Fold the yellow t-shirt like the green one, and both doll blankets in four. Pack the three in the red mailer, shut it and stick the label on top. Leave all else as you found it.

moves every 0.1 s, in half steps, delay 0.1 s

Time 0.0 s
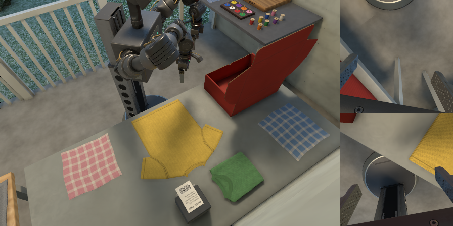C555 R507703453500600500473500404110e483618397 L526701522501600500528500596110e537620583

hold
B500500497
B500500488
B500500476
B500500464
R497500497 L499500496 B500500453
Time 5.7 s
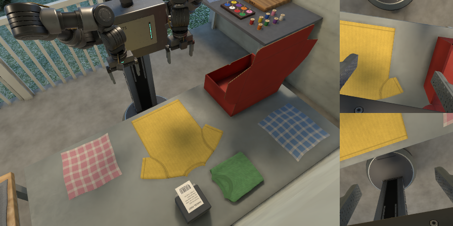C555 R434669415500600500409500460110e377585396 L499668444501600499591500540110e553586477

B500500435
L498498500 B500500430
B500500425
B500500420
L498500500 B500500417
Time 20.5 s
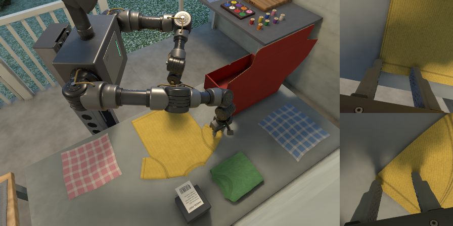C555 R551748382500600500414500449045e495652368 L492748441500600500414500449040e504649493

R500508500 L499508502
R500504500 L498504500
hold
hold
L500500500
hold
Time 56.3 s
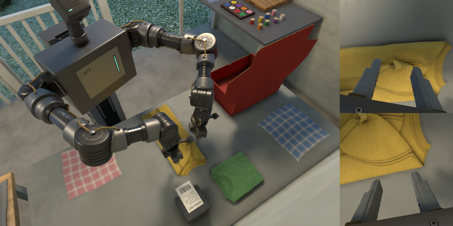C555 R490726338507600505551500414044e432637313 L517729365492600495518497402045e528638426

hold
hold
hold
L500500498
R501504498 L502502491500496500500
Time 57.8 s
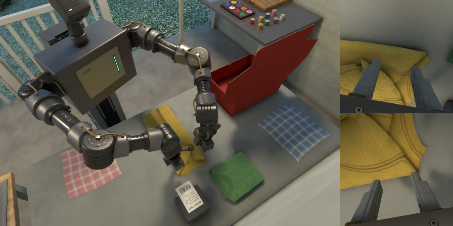C555 R492737333508600505551501414044e432645313 L522738352491599495542499409045e520646413

R503534495 L505530486502484500500
R503534495 L502532489500490500500
R501534498 L502536491
R501530498 L503532495
R500524498 L501524498
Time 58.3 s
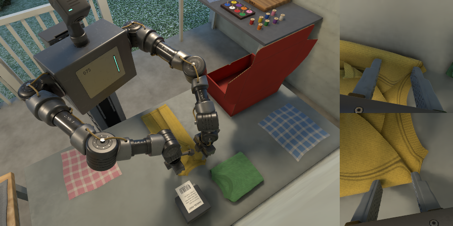C555 R493746332509599505550500413044e432651314 L523746349490599495550500413045e516653408

R500514498 L500512500
R500504500
L500500500
hold
hold
hold
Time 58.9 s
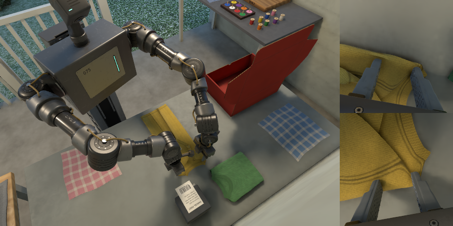C555 R493748332509599505550500413044e433653314 L523748349491599495550500413045e515656408

R500502500 L500502500
R500504500 L500504500
R500506500 L498508500
R500506500 L498508499
R500508502 L500510498
R500508502 L500510500
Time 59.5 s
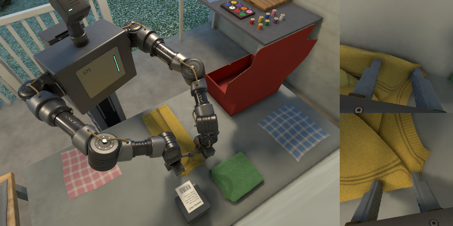C555 R493749332509599505550500413044e433654314 L523749349491599495550500413045e514656407

L500510500
R502506500
hold
R500506500 L500508500500500500500
hold
hold
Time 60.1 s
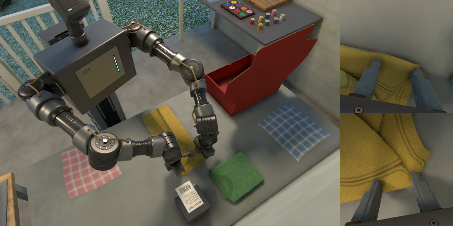C555 R493750332509599505550500413044e433655315 L523749349491599495550500413045e514657407

R500506500500500500494 L498510500500500500493
R499508502 L499510502
R499508504500500500490 L497508505500500500490
R499506504 L497508505
R499506504500500500492 L497510505500500500490
R497508505 L497510505
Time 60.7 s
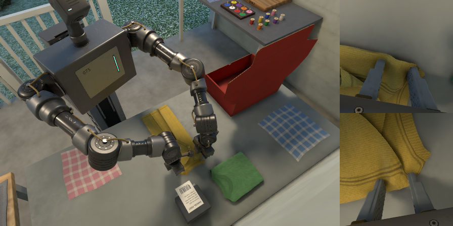C555 R492750333509599505550500413034e433655315 L523749349492600495550500414035e515656408

R497508505500500500495 L499510504500500502496
R497506505 L497508505
R497506505500498502494 L497510507500500502494
R497508505 L497510507500500500500
R497508505500500500494 L497510507500500500494
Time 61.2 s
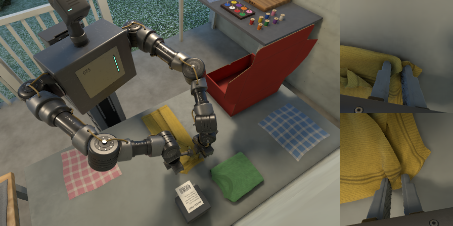C555 R492750334509599505550500413016e433655314 L522749350491599495550500413016e516656409

R497508505 L497510507
R497508505500500500496 L497508507500500502496
R497508507 L497510507
R496508507 L497510507
R496508507502500501500 L497510507500500500500
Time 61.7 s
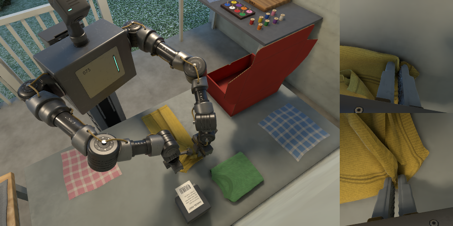C555 R491750335510599505550499413007e432655314 L521749351491599495550500413007e517656410

L497510507
hold
R499506502
L499510504
R499508502
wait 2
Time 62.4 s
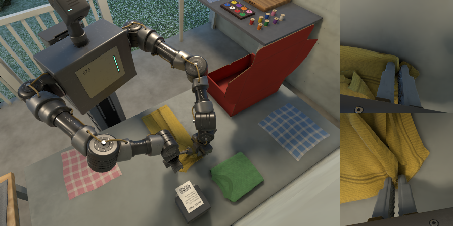C555 R491750336510599505550500413007e432655314 L521749352491599494550499414007e518656412

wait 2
R497496505498500500500 L499496504500500500500
R495480505 L497482507
R494460510496500499500 L494462510496500499500
R493446514495500497495 L493446514493500496500
R490438519493498496500 L488438519493500496500
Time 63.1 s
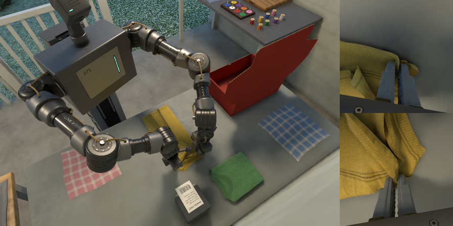C555 R490745337510599503550498413005e432652313 L520745353492599492550497414007e520654414

R487442522493500496500 L487440522495500497500
R483444524493500497500 L483444524495500497500
R482448529495500497500 L482446529495500497500
R479450534495500497500e501456504 L479450534495500497500
R478454538495500497500 L478452538495500497500
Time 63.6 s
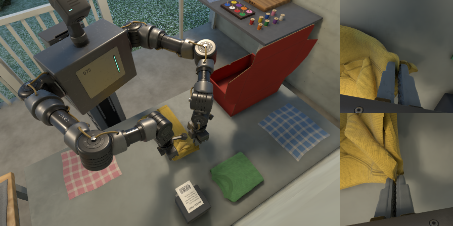C555 R486731343514599498550491414003e431643311 L516730359496599487550491414007e527645425

R477456540495500497500e508448517 L475456541495500497500
R475458543495500497500e509446521 L473460541495500497500
R471462544495500497500 L473464543495500497500
R470468546496500499500e512456526 L472470548496500499500e512474544
R470474548496500499500e514452536 L470472548496500499500e511460539
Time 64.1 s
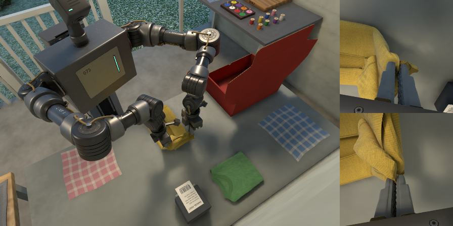C555 R480720353517598493550486414003e432631314 L510720370499598482550485415006e532639436

R471478550493500497500e517458539 L468478548495500497500e508460535
R469482552493500497500e519474537 L467482551495500497500e508474535
R469486550495500497500e518470543 L469486550495500497500e508486535
R473492543496500499500e516464543 L473490543
R481496531498500499500e513472538 L481496533498500499500
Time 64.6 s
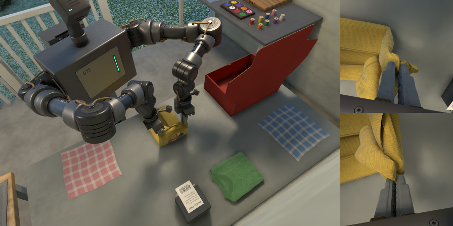C555 R472715366519597489549480415003e436621324 L503715382502597478550480416006e534632445

R488496517 L488498517
R495500505500500500500
L500500498
hold
hold
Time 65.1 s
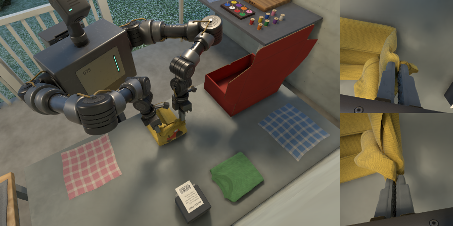C555 R470715369519597488549480415003e437618328 L501715385502597477549479416006e535631448

hold
hold
hold
hold
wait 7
R501498498 L501500498 B499500501
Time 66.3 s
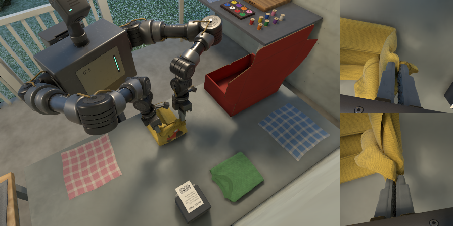C555 R471715369519597488549480415003e437618328 L501715385502597477549479416006e535631448

R505500495 L504500493 B497500502
R506500490 L506500490 B495500503
R508500490 L508498490500502500500 B493500504
R509498488500502498500 L511498487 B492500505
R513498485 L512498483 B490500506
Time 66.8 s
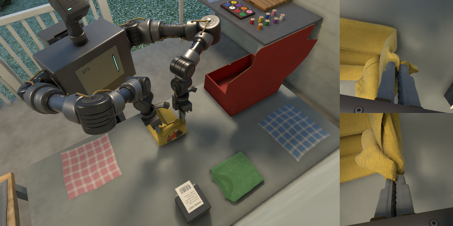C555 R471715369519597488550480416003e436618329 L501715385502597477549479416006e533632449

R514500480 L514500480 B489500506
R515500476500502500500 L515500476500502500500 B487500507
R514500474 L518500473 B486500508
R516498474500504500500 L518500471500502500500 B485500508
R518498471 L519498469500504500500 B485500508
